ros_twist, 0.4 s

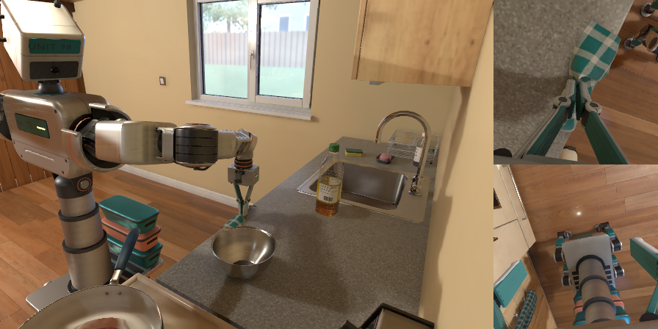R 418 18 1143, 0 0 -100, 0 -100 0, 144. L -265 576 943, 0 0 -100, 16 -99 0, 2. Camera 565 1110 1499, -79 -50 -35, -54 84 1

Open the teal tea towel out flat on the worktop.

right_twist: {linear: {x: 0.000, y: 0.000, z: 0.000}, angular: {x: 0.00, y: 0.00, z: 0.00}}
right_gripper: {position: 0.144}
left_twist: {linear: {x: 0.000, y: 0.000, z: 0.000}, angular: {x: 0.00, y: 0.00, z: 0.00}}
left_gripper: {position: 0.001}
